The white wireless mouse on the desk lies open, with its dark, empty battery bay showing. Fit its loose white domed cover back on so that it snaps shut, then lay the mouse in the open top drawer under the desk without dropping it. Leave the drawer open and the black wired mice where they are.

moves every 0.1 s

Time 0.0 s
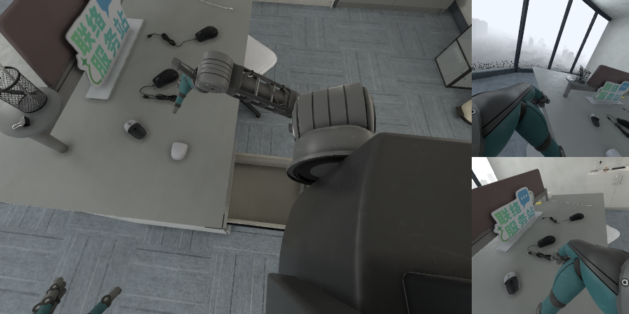C567 R455628353438576481497522597096t515488623i521606624m504606625r487607622e567630334 L426621225507562578599504488096t515512623i521394624m504394625r487393622e507642138 E417567

hold
Lm500502500
Li498500500m500519499r500511501
Li496500500m500544485r500542494
Li495500500m502556462r502564467
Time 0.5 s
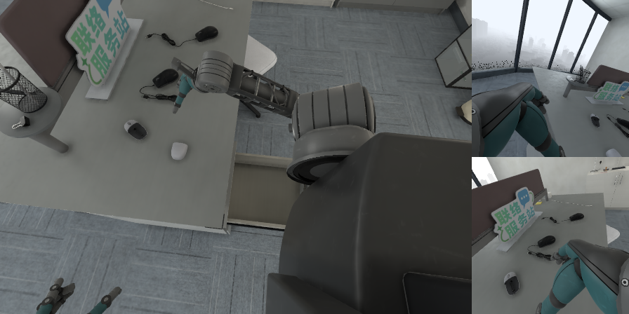C567 R455628353438576481497522597096t515488623i521606624m504606625r487607622e567630334 L426621225507562578599504488086t515512623i518395624m504426618r487421620e507642138 E417567

Lm502542456r503552448
Li498500500m502519468r503525455
Lr501504475
Lm500501494
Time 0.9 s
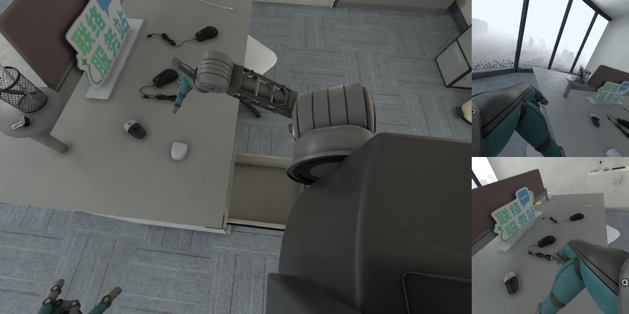C567 R455628353438576481497522597096t515488623i521606624m504606625r487607622e567630334 L426621225507562578599504488071t515512623i516395624m506457579r490460569e507642138 E417567

Lm500500495r500499496
B500500498
B501500491
B503500482
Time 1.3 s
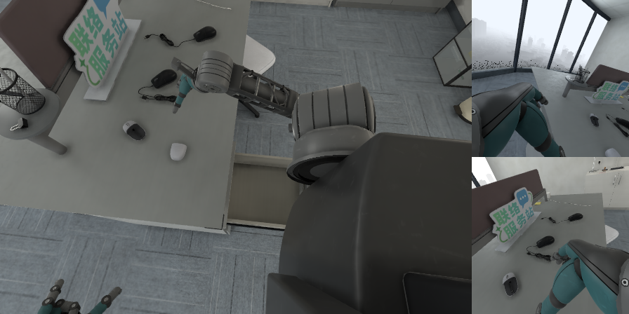C567 R456628353438576481497522597096t515488623i521606624m504606625r487607622e566630335 L426621225507562578599504488072t515512623i516395624m506456574r490459566e508642138 E417567

B504500473
B506500464
B507500455
B508501447
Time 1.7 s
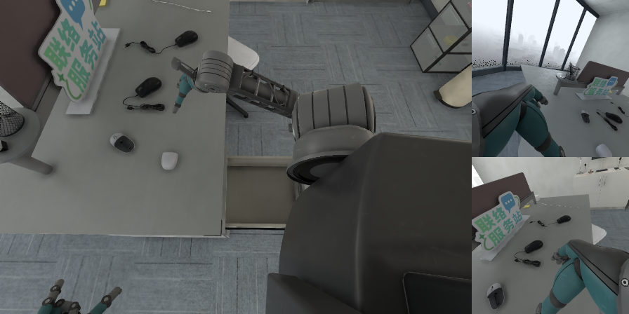C567 R456628353438576481497522597096t515488623i521606624m504606625r487607622e565630335 L426621225507562578599504488072t515512623i516395624m506456574r490459566e509642137 E417567

B509501439
B511502433
B512502427
B512503422
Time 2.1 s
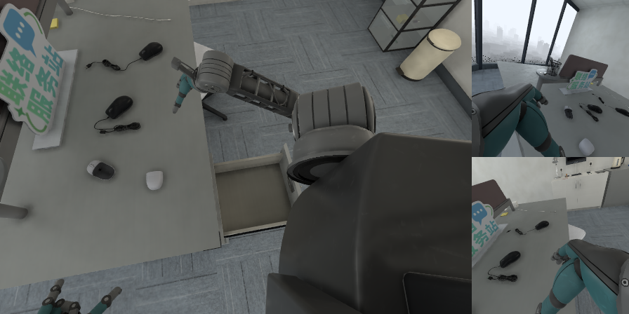C567 R455628353437576481497522597096t515488623i521606624m504606625r487607622e565630335 L426621225507562578599504488072t515512623i516395624m506456574r490459566e510642137 E417567

B513504418
B513505415
B514506413
B514507412
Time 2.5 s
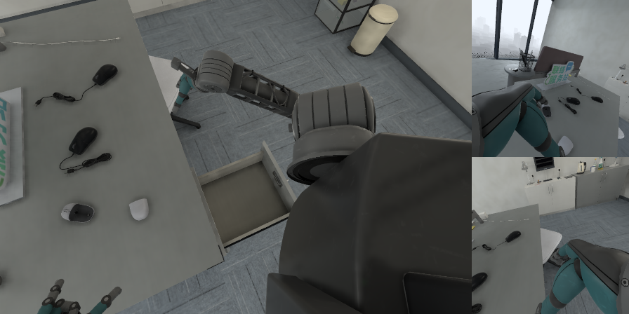C567 R456628353437576481497522597096t515488623i521606624m504606625r487607622e564630335 L426621225507562578599504488072t515512623i516395624m506456574r490459566e511642137 E417567

B513507412
B512508413
B511509415
B510509418
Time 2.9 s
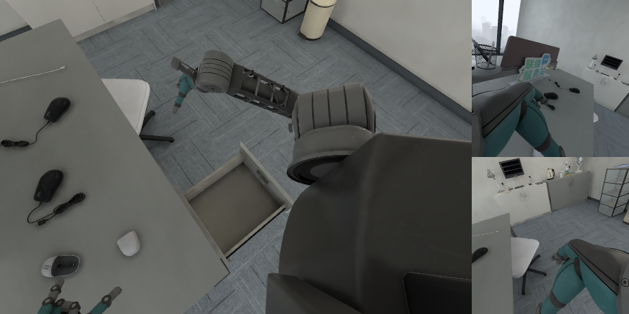C567 R456628353438576481497522597096t515488623i521606624m504606625r487607622e564630336 L426621225507562578599503488072t515512623i516395624m506456574r490459566e510642137 E417567

B509509422
B508509427
B507508433
B506508439
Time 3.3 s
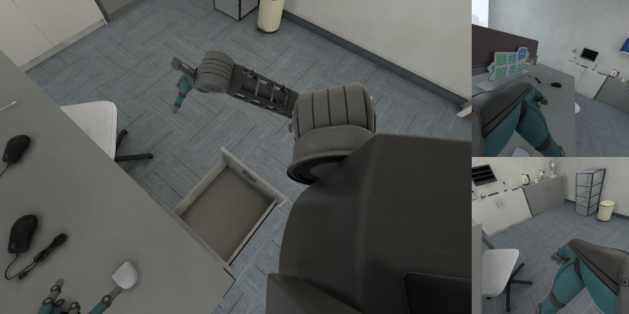C567 R455628353437576481497522597096t515488623i521606624m504606625r487607622e565630335 L426621225507562578599503488072t515512623i516395624m506456574r490459566e509642137 E417567

B505507446
B504506454
B502505463
B501504472
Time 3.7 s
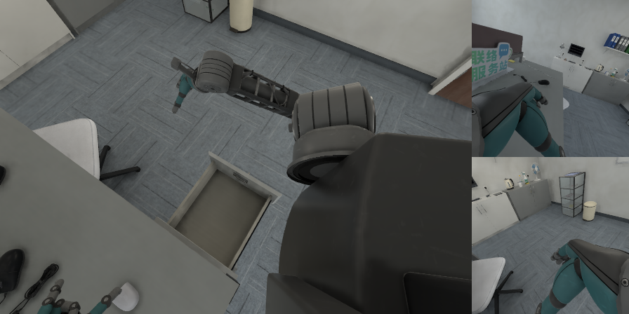C567 R455628353437576481497522597096t515488623i521606624m504606625r487607622e566630335 L426621225507562578599504488072t515512623i516395624m506456574r490459566e508642138 E417567

B502502481
B501501490
hold
hold
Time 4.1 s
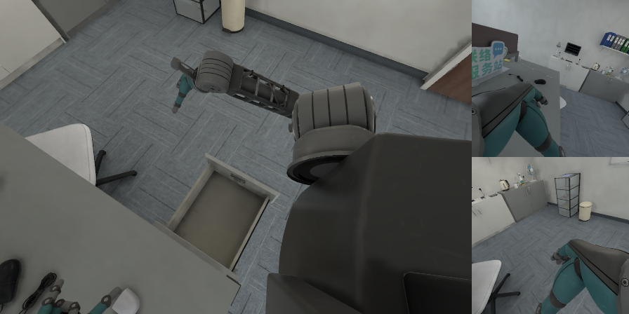C567 R456628353438576481497522597096t515488623i521606624m504606625r487607622e567630334 L426621225507562578599504488072t515512623i516395624m506456574r490459566e507642138 E417567

hold
hold
hold
hold
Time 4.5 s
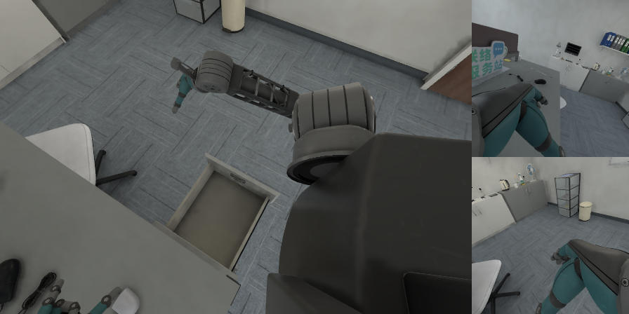C567 R455628353438576481497522597096t515488623i521606624m504606625r487607622e567630334 L426621225507562578599504488072t515512623i516395624m506456574r490459566e507642138 E417567

E503500
E517500
E541500
E571500
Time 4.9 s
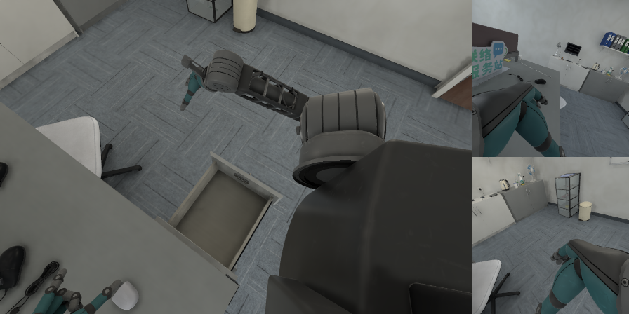C567 R466628356436576486505522597096t515488623i521606624m504606625r487607622e575630329 L426621232514562577598504480072t515512623i516395624m506456574r490459566e499642138 E422567

E602500
E629500
E651500
E667500
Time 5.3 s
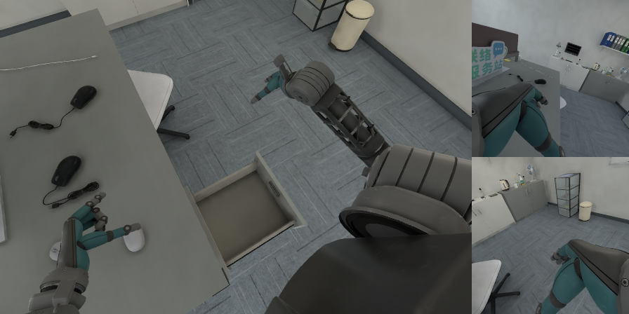C567 R532628357438576520553522582096t515488623i521606624m504606625r487607622e613630279 L435621270550562560575504434072t515512623i516395624m506456574r490459566e452642151 E451567

E674500
E673500
E664500
E648500
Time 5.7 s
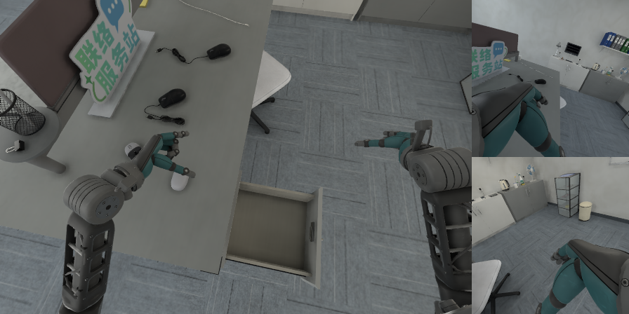C567 R606628307466576556594522528096t515488623i521606624m504606625r487607622e617630195 L475621303577562513514504401072t515512623i516395624m506456574r490459566e411642202 E492567

E625500
E596500
E563500
hold
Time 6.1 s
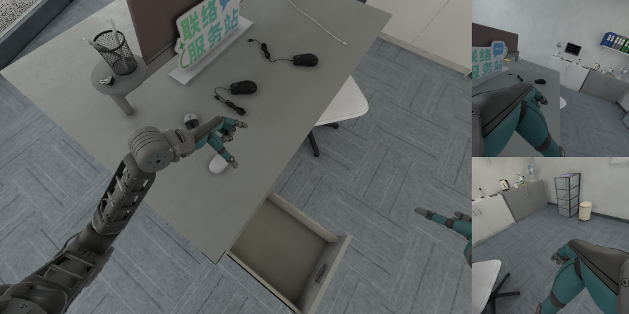C567 R627628260490576564597522489096t515488623i521606624m504606625r487607622e593630153 L505621308576562482474504403072t515512623i516395624m506456574r490459566e407642239 E515567

hold
hold
hold
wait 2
L499501500500499500500t500499500i500501500
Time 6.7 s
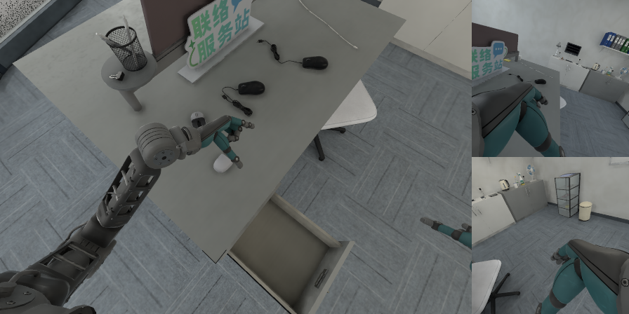C567 R628628257492576565597522486096t515488623i521606624m504606625r487607622e591630150 L507621307576562480471504404072t515512623i516395624m506456574r490459566e407642242 E516567

L496507501501495502500t500495501i500504501
L493515501501490504500t500495501
L490524502501484507500t500494502i500507502
L486532503500479510500t500490502i500512502m500500498r500500498
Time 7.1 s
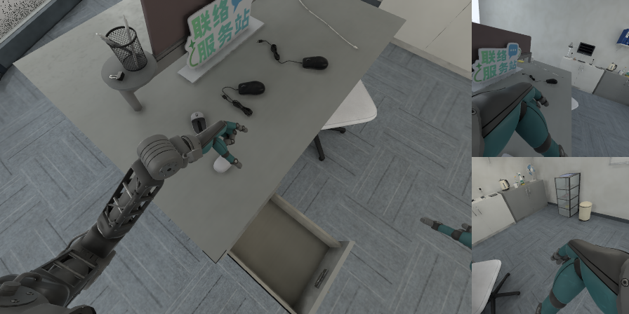C567 R628628257492576565597522486096t515488623i521606624m504606625r487607622e591630150 L505626309574566490484503401064t515507624i516399625m506456574r490459566e407644236 E516567

L482540504500474512500t500498500i500502500m501500500r500501500
L479546504499469514500m500500501
L478550504497466515500i499495499m500500501r500500501
L479552504495465515500e526506476
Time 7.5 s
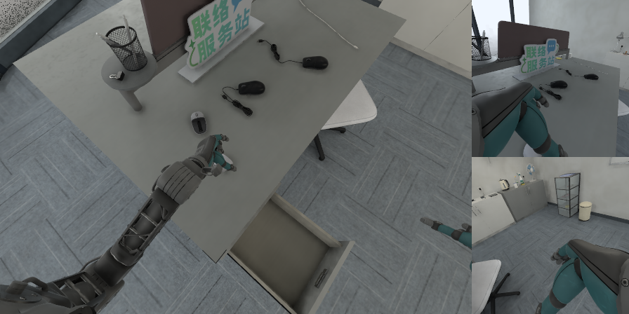C567 R628628257492576565597522486096t515488623i521606624m504606625r487607622e591630150 L495647312557580519529502404061t515505624i515401625m506456574r490460566e414647221 E516567

L479553505493466514500e512503498
L478552507493468513500e508502511
L480547508493473510500e507501518
L485540507493477508500e510501516
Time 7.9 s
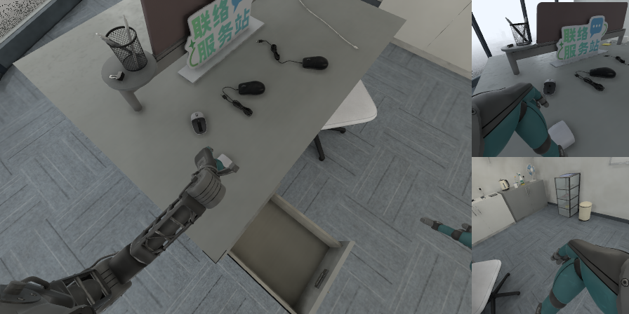C567 R628628257492576565597522486096t515488623i521606624m504606625r487607622e591630150 L487665314535589529562501422061t515505624i515401625m506456574r490460566e419648222 E516567

L488531506494483506500e507500516
L491522504495487504500e504500515
L494512502e500500511
L498504501e500500505
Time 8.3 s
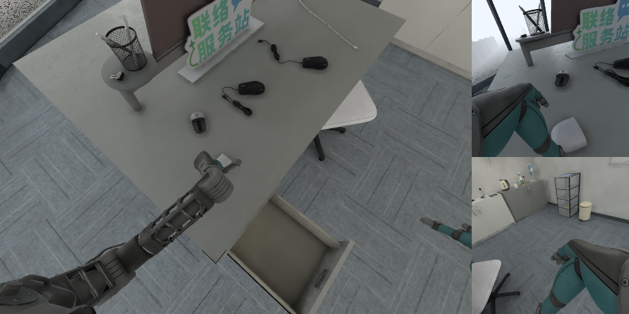C567 R628628257492576565597522486096t515488623i521606624m504606625r487607622e591630150 L482675316524593529576500435061t515505624i515401625m506456574r490460566e420648228 E516567

L500500500500500500500e500500501
Le500499501
hold
hold
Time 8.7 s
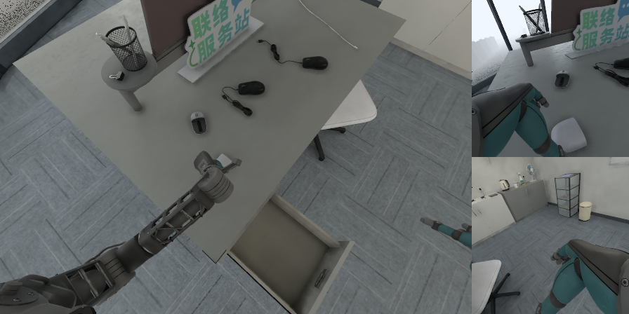C567 R628628257492576565597522486096t515488623i521606624m504606625r487607622e591630150 L482675316524593529576500435061t515505624i515401625m506456574r490460566e420648228 E516567

L502507504t500495501i501504501
L505515507500499500500t500483502i501517502m500500498r500500498
L508520509t500493501i500507501m500500499r500500499
L509521509t500481501i500518501m500500498r500500498e504499512
